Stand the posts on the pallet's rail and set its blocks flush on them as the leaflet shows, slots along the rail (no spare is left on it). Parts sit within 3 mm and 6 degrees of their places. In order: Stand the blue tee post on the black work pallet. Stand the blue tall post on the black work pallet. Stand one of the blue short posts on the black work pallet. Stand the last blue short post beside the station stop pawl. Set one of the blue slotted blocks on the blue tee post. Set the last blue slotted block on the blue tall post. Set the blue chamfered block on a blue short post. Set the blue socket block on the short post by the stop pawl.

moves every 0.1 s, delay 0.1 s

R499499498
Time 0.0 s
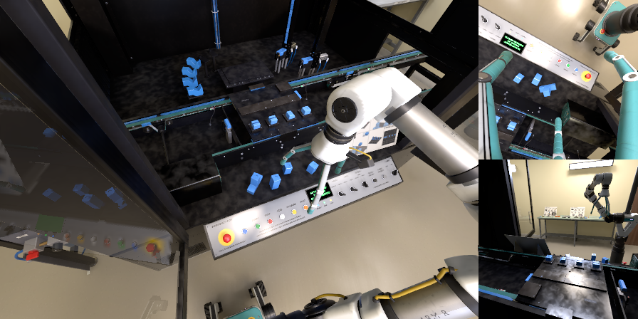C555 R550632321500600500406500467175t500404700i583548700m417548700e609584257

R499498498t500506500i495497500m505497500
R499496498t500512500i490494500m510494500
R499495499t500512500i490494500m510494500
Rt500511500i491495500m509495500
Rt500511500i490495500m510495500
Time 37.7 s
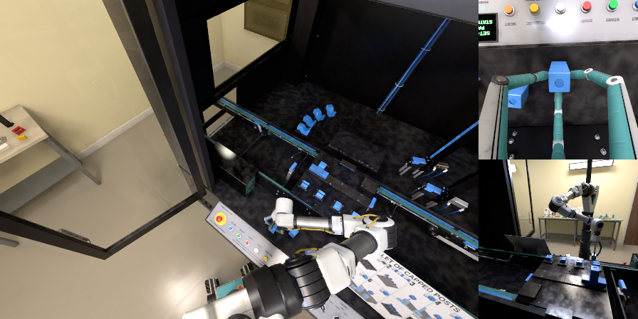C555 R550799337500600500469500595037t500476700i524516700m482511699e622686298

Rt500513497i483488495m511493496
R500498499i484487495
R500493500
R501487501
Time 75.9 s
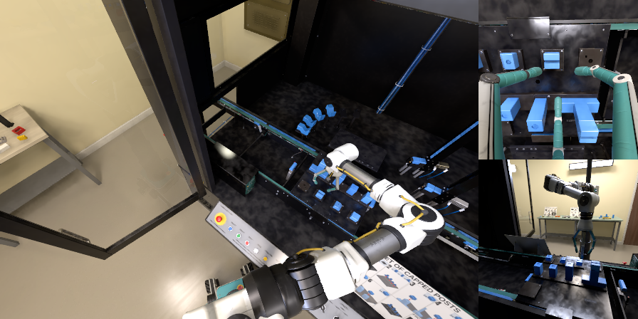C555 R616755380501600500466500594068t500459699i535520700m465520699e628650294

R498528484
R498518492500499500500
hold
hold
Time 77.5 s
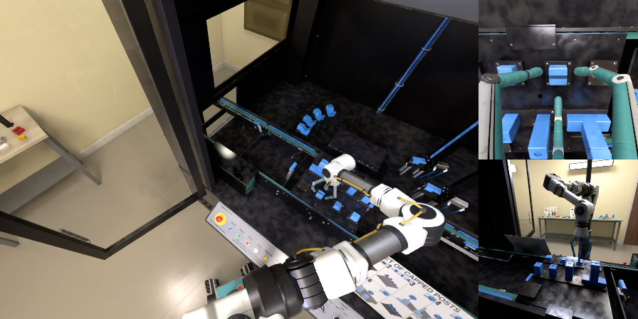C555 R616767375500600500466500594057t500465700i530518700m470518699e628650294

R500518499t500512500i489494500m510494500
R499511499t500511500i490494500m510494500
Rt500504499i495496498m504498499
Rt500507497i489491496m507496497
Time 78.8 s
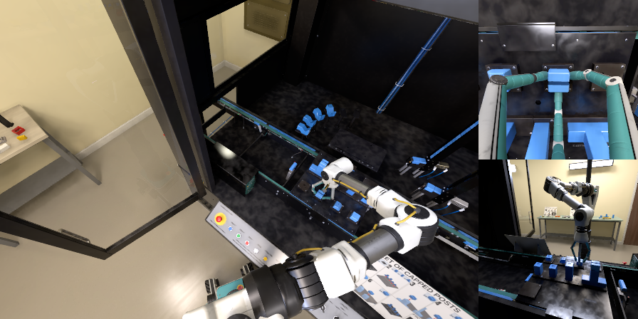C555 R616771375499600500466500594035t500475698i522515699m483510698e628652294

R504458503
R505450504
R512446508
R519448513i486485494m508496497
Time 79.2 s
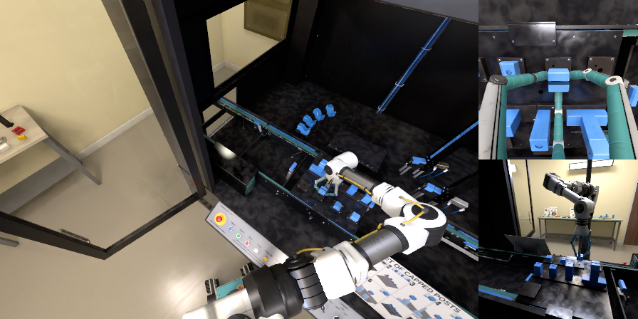C555 R618757376500600500466500594035t500475698i523514699m483510698e628645292

R530457519
R539469524
R546482528500499499500m507496498
R549493529
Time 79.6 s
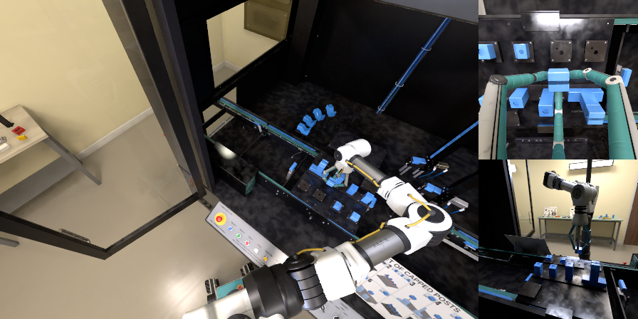C555 R628744384499600500465499594035t500474698i523513699m484510697e628650294

R545501526
R538506521
R526509515
R516509510500500499500i485485494m506495498
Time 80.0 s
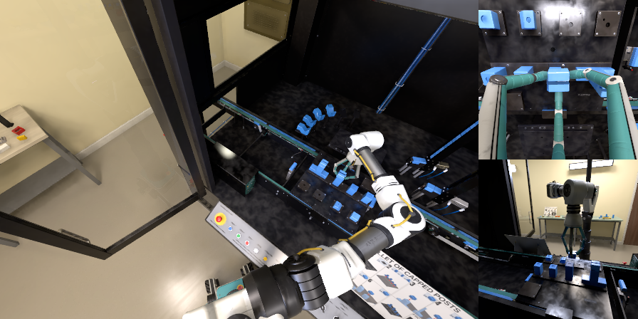C555 R642744392499600500465499594035t500474698i523513699m484510697e624664300

R507506505
R502502501
hold
Rm506496499
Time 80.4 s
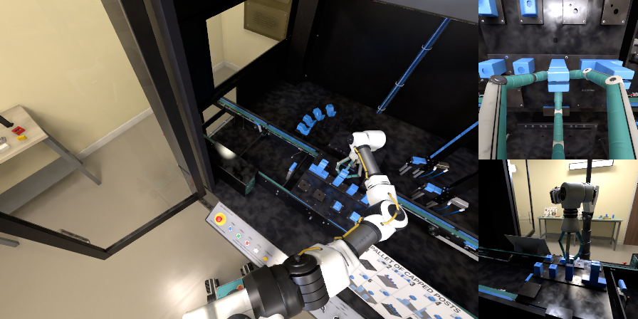C555 R646747395499600500465500594035t500474698i523513699m483510697e621672305

hold
hold
hold
hold
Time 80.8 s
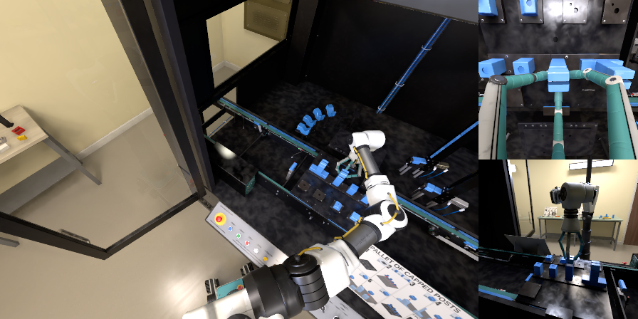C555 R646747395500600500465500594035t500474698i523513699m483510698e621672305

R500498497
hold
Rm505497498
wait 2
R499500497500501500500
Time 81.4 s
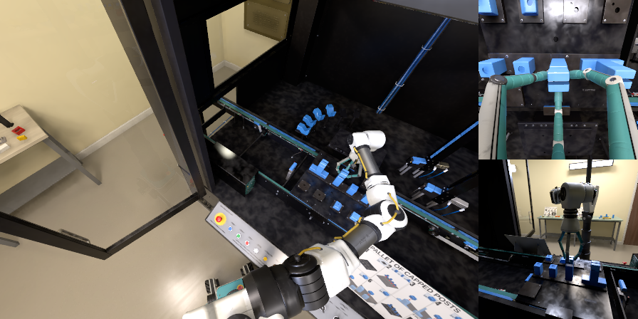C555 R647747395500600500465500594035t500474698i523513699m483510698e621672305

R499503497500502500500
R499505497
R499505497i485484493m504497498
R499504497
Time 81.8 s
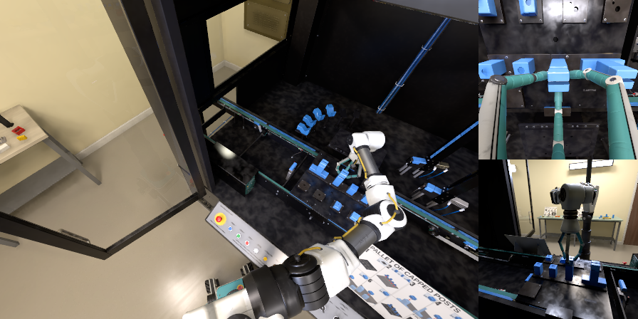C555 R647748395500600500466500594035t500474698i523513699m483510698e620672305

R499503497
hold
hold
Rt501512497i486485494m504497499
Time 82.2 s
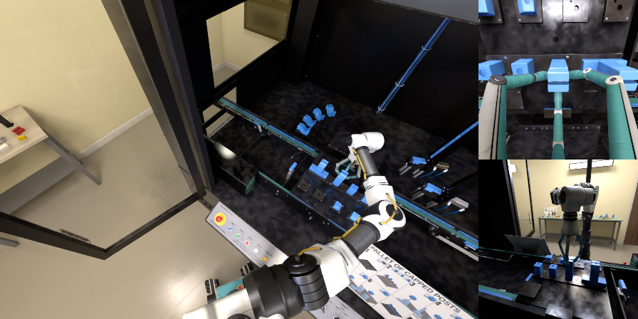C555 R647750395500600500466500594035t500474698i523513699m483510697e620673305

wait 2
Rt500506499i493492498m502499500
Rt500500499i500500501m501500500
Rt500499500i501500500m499500500
Rt500499500i501500500m499501500
Rt500498500i502500499m498501499
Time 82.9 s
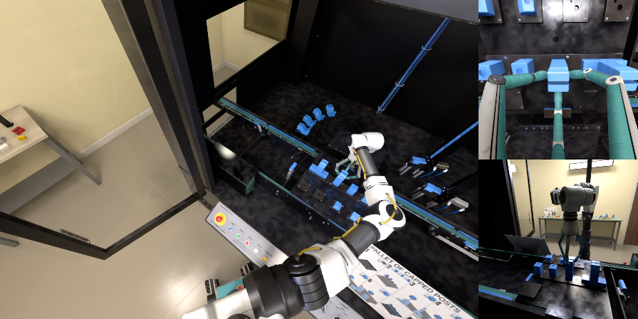C555 R647750395500600500466500594038t500472698i524514699m482510698e620673306

Rt500498500i502501500m497502500
Rt500491501i508504500m489507501
Rt500489501i509505501m486508502
hold
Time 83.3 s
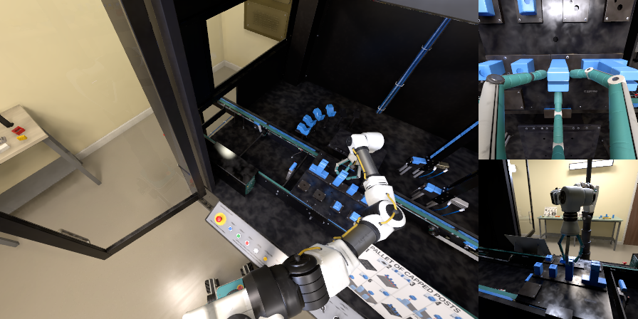C555 R647750395500600500466500594053t500465699i530517699m474515698e620673306

Rt500497500i503502500m494503500
Ri501501500
Rm499501500
R498494497
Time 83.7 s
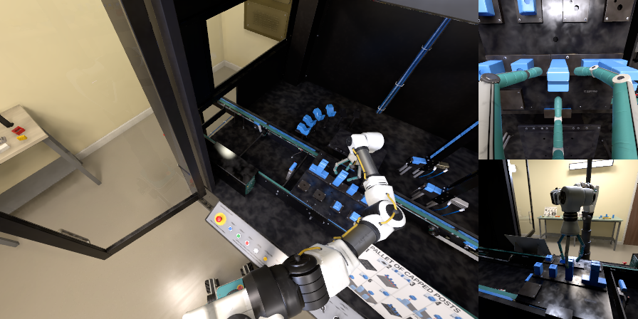C555 R647750395500600500466500594067t500460699i534520700m466520699e620673306

R498487497
R497477493
R495469487
R491471475
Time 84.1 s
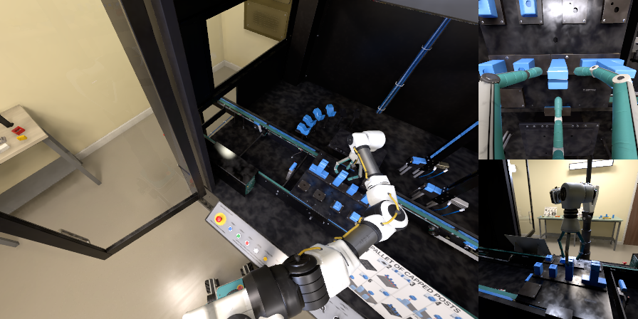C555 R646746395500600500466500594067t500460699i535520700m465520699e621671305

R485482461501500500500e522433464
R480496448501499500500e517417462
R480512440e509424465
R483526438500499501500e502443472
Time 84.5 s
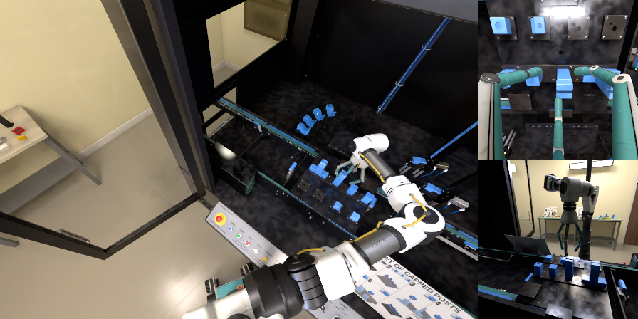C555 R642741383501600501465500594067t500460699i535520700m465520699e627650294

R488537441e500464480
R492542446e499478488
R495542456
R496539467500499501500
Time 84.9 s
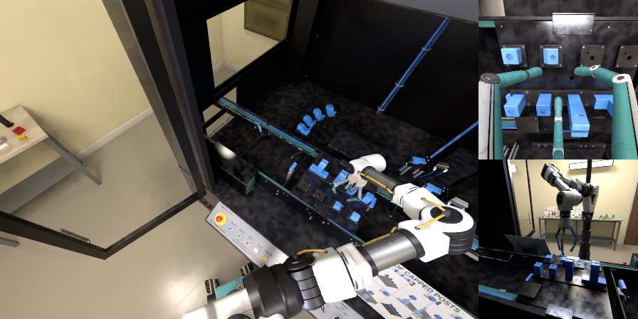C555 R638753364501600501465500594067t500460699i535520700m465520699e628632285

R496533479
R496525487
hold
R499505496
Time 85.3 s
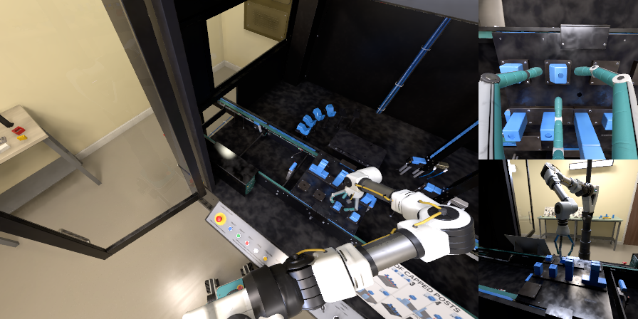C555 R637765357500600501464500593067t500460699i535520700m465520699e628632285

hold
hold
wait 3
R498499500
hold
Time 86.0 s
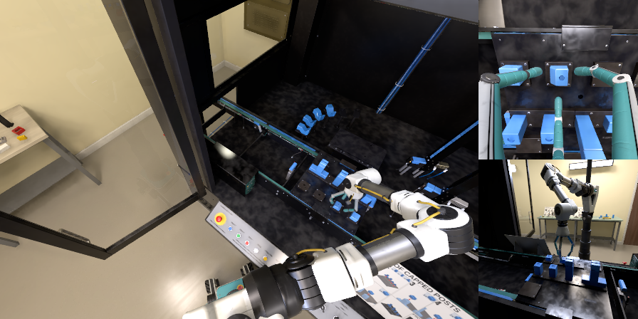C555 R637765357500600501464500593067t500460699i535520700m465520699e628633285

hold
hold
R499509499t500501500i498499500m501499500
R500518500499500500500t500507500i494496500m506496500
R500523500t500512500i489494500m510494500
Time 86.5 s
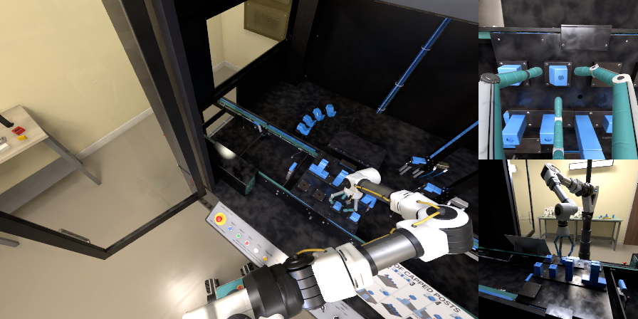C555 R637766357500600501464499593067t500460699i534520700m466520699e628633286

R500519500t500512500i489494500m510494500
R499511499t500512500i489494500m510494500
Rt500501500i499499500m501500500
Rt500504498i494495497m505498498
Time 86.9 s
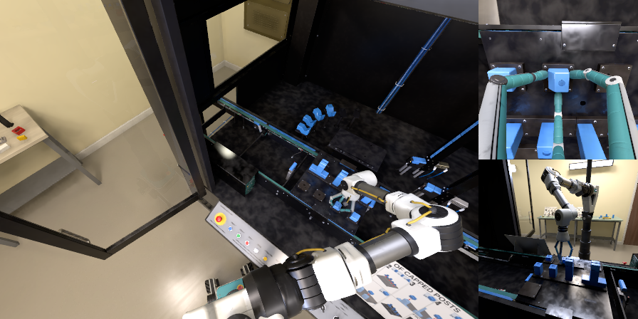C555 R637773357500600499464501593041t500473700i523515700m477513699e628639288

Rt500509496i487490494m510494496
Rt500513496i484488494m514492495
Ri487488495m510494497
Ri487487495m509495497
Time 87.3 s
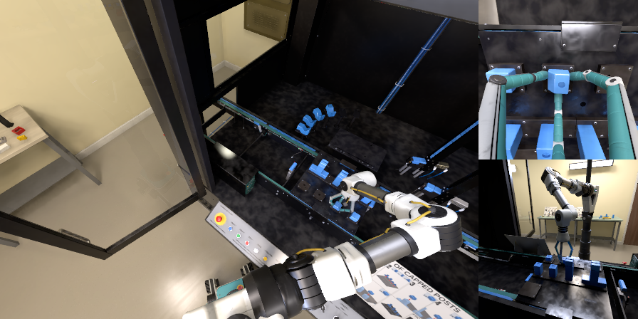C555 R637774358500600499464501593035t500474698i521515699m483510697e628639288

hold
R500494499i488486495
R500488500
R501478501
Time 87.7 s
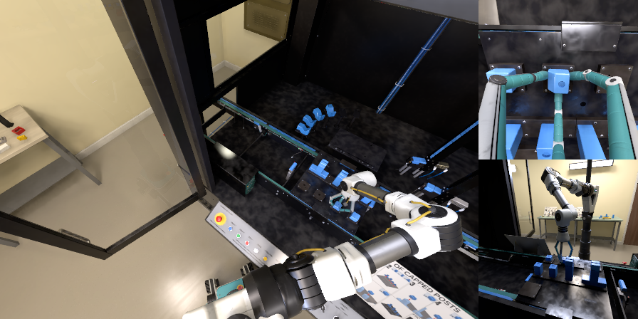C555 R637773357500600499464501593035t500474698i521514699m483510697e628639288

R503469503
R508459507
R513453512
R523457521i488485495m507496498
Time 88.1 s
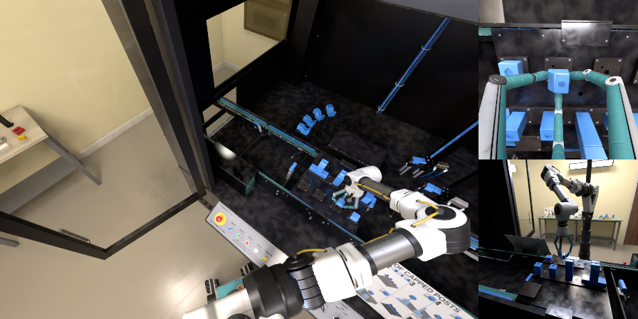C555 R640761360500600500464500593035t500474698i521514699m483510697e628633285

R533465529500501500500
R541479535500501500500
R544490538
R541500535
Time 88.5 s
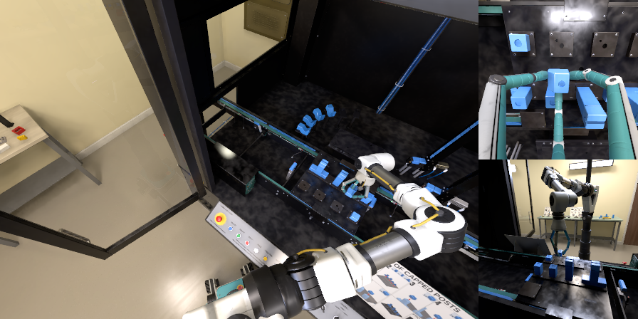C555 R651752370500600500464500593035t500474698i522513699m484510697e629638287

R535505529
R525508520
R516509513i488484495
R507507506
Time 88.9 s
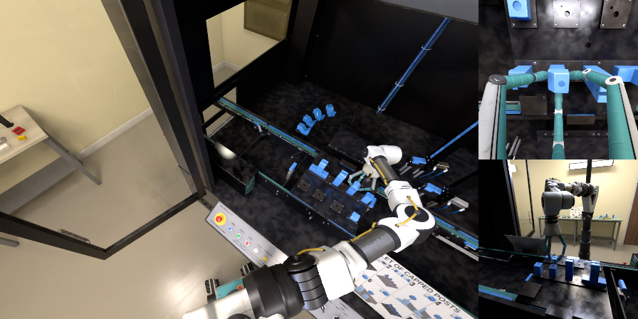C555 R662754380499600499465500594035t500474698i522513699m484510697e627656295

hold
hold
hold
R499497497m505495498
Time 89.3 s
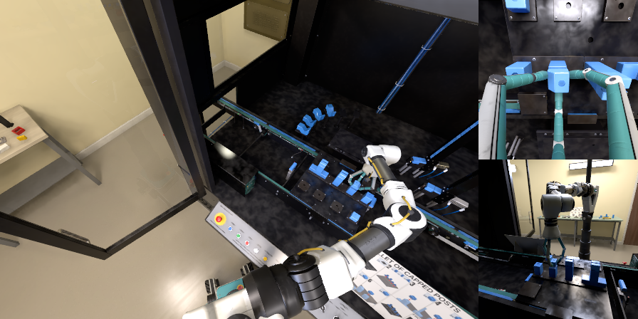C555 R663756381500600500465500594035t500473698i523512699m484510697e625661298

hold
hold
R498497497
hold
hold
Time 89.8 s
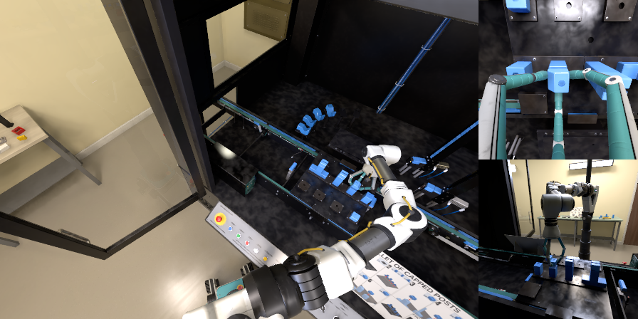C555 R663756381500600500465500594035t500473698i523512699m484510697e626661298

Rm504496499
R499498497
hold
hold
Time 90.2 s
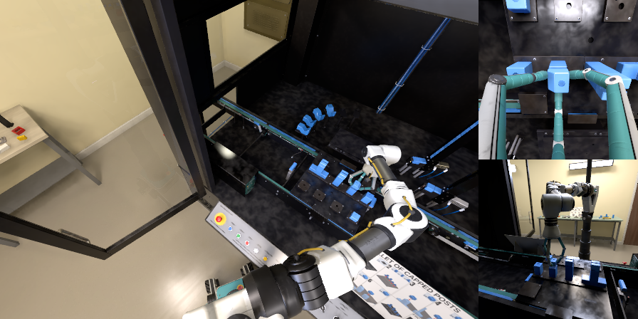C555 R663756381500600500465500594035t500473698i523513699m484510697e626661298

R499501498
R499504499500501500500
R499506499
R499505499
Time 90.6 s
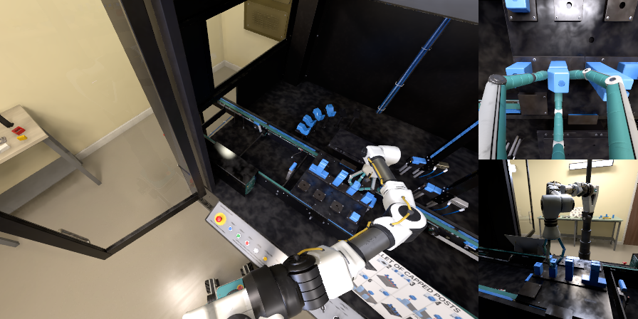C555 R663758381500600499465501594035t500473698i523513699m484510697e625663298

R500504498
R499503497
Rm503495498
hold
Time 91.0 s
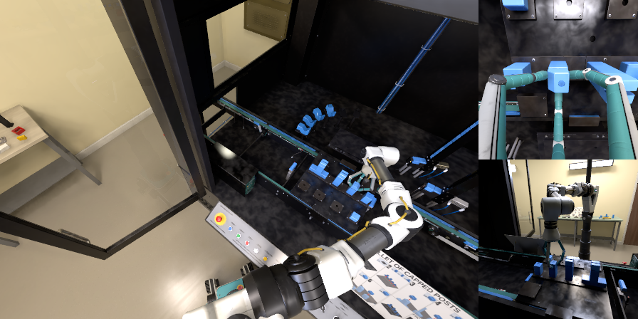C555 R664759381500600499465501594035t500473698i523513699m484510697e625664299

hold
Rt500506499i494492498m502498500
Rt500501500i500500501m500501500
Rt500499500i501500500
Rt500499500i501500500m499501500
Rt500498500i502500499m498501500
Rt500497500i502501500m497502500
Rt500490500i508504500m488507501
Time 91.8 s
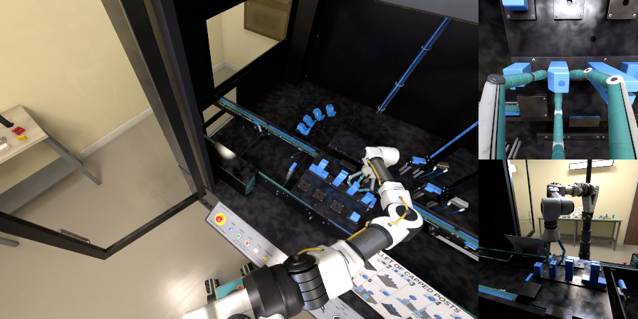C555 R664759381500600499465501594041t500470699i525514699m481511697e625664299

Rt500489500i510506500m486508501
Rt500493500m488507501
Rm494504501
Rm497502501
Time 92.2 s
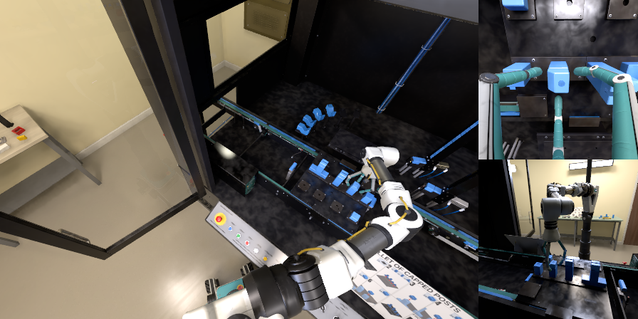C555 R664759381500600499465501594067t500460699i535520699m467520699e625664299

Rt500500501
R498494498
R498487498
R497478495
R495470489
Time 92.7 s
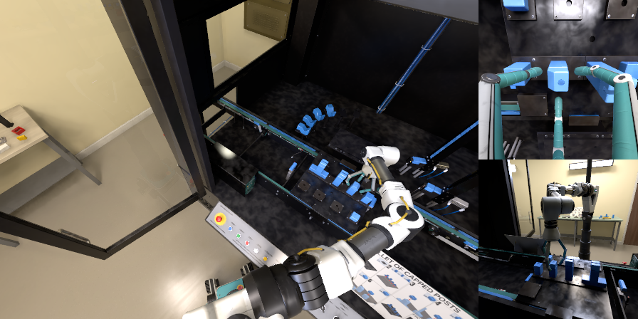C555 R663757381500600499465501594068t500460700i535520699m465520699e625662298

R492470477
R486478462501500500500
R483490448
R483502439
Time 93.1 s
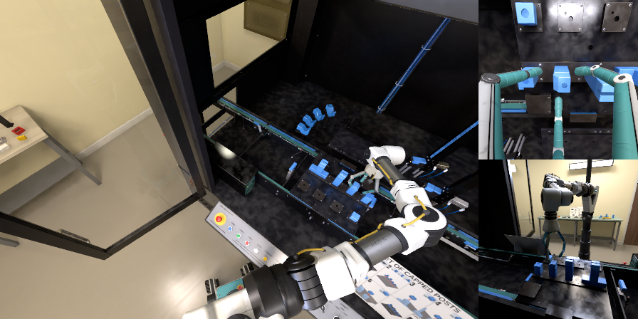C555 R661750374501600500465500594068t500460700i535520699m465520699e628649292

R486511436500501501500
R491517436
R495521442
R497525451500501501500
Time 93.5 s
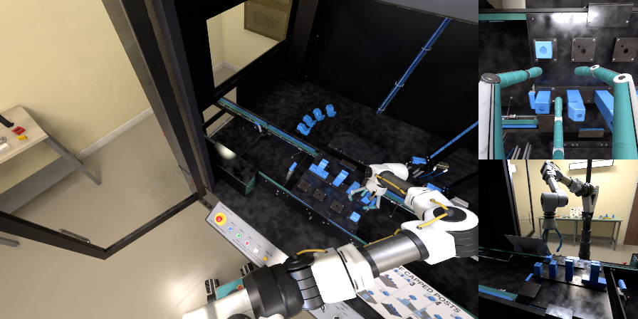C555 R657754353501600500466500594068t500460700i535520699m465520699e627628283

R497526464
R496525477
R497518488
R497511495
